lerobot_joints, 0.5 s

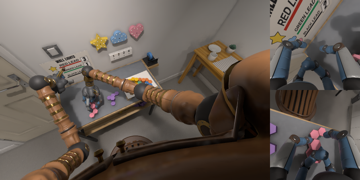R joints -4 39 -48 63 60 -101 -16, 540 164 67, -51 23 -83, 42 91 0, 32, tips 0 -26 179, 52 0 179, 0 25 179, 26 0 113. L joints 2 12 8 113 6 -92 78, 727 304 192, 54 -4 -84, -8 -100 0, 50, tips 0 35 179, 52 0 179, 0 -35 179, 26 0 113. Torso joints 467. Base. Camera 99 -22 915, 46 -18 -87, -36 -93 0
{"right_j1.pos": -4.3, "right_j2.pos": 38.6, "right_j3.pos": -48.2, "right_j4.pos": 63.3, "right_j5.pos": 60.3, "right_j6.pos": -101.4, "right_j7.pos": -15.8, "right_grip.pos": 16, "right_thumb_x.pos": 0.0, "right_thumb_y.pos": -25.9, "right_thumb_z.pos": 178.6, "right_index_x.pos": 52.2, "right_index_y.pos": -0.1, "right_index_z.pos": 179.0, "right_middle_x.pos": -0.3, "right_middle_y.pos": 25.4, "right_middle_z.pos": 179.1, "right_ring_x.pos": 26.1, "right_ring_y.pos": -0.1, "right_ring_z.pos": 113.2, "left_j1.pos": 1.7, "left_j2.pos": 11.7, "left_j3.pos": 7.7, "left_j4.pos": 112.6, "left_j5.pos": 6.2, "left_j6.pos": -92.0, "left_j7.pos": 77.9, "left_grip.pos": 26, "left_thumb_x.pos": 0.0, "left_thumb_y.pos": 34.8, "left_thumb_z.pos": 178.5, "left_index_x.pos": 52.2, "left_index_y.pos": 0.0, "left_index_z.pos": 179.3, "left_middle_x.pos": 0.3, "left_middle_y.pos": -34.8, "left_middle_z.pos": 179.4, "left_ring_x.pos": 25.7, "left_ring_y.pos": 0.0, "left_ring_z.pos": 113.3, "t1.pos": 467.3, "forward.pos": 0.0, "left.pos": 0.0, "turn_left.pos": 0.0}

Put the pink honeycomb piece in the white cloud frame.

{"right_j1.pos": -3.7, "right_j2.pos": 39.0, "right_j3.pos": -47.4, "right_j4.pos": 67.1, "right_j5.pos": 60.9, "right_j6.pos": -104.5, "right_j7.pos": -13.1, "right_grip.pos": 9, "right_thumb_x.pos": 0.0, "right_thumb_y.pos": -17.5, "right_thumb_z.pos": 174.4, "right_index_x.pos": 53.0, "right_index_y.pos": -0.1, "right_index_z.pos": 179.5, "right_middle_x.pos": -0.5, "right_middle_y.pos": 13.8, "right_middle_z.pos": 173.6, "right_ring_x.pos": 26.0, "right_ring_y.pos": -0.1, "right_ring_z.pos": 113.9, "left_j1.pos": 1.7, "left_j2.pos": 11.7, "left_j3.pos": 7.7, "left_j4.pos": 112.6, "left_j5.pos": 6.2, "left_j6.pos": -92.0, "left_j7.pos": 77.9, "left_grip.pos": 26, "left_thumb_x.pos": 0.0, "left_thumb_y.pos": 34.8, "left_thumb_z.pos": 178.6, "left_index_x.pos": 51.9, "left_index_y.pos": 0.0, "left_index_z.pos": 179.2, "left_middle_x.pos": 0.3, "left_middle_y.pos": -34.7, "left_middle_z.pos": 179.5, "left_ring_x.pos": 25.7, "left_ring_y.pos": 0.0, "left_ring_z.pos": 113.0, "t1.pos": 467.3, "forward.pos": 0.2, "left.pos": 0.0, "turn_left.pos": 0.0}
